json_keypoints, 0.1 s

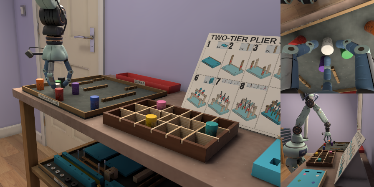R 269 269 55, 0 0 -100, 50 87 0, 46, tips 0 -31 146, 27 15 146, -27 16 147. Base. Camera 84 -712 280, 48 84 -26, 87 -49 4
{"arm": {"points": [269.2, 269.7, 174.6, 252.4, 240.9, 54.7, 285.4, 298.1, 54.5], "thumb": [0.0, -31.4, 146.2], "index": [26.7, 15.2, 146.2], "middle": [-26.6, 15.6, 146.7]}, "base": [0.0, 0.0, 0.000]}

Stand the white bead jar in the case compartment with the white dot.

{"arm": {"points": [269.5, 269.6, 172.6, 252.8, 240.9, 52.6, 285.8, 298.2, 52.5], "thumb": [0.0, -31.5, 146.2], "index": [26.8, 15.2, 146.1], "middle": [-27.2, 15.4, 146.7]}}
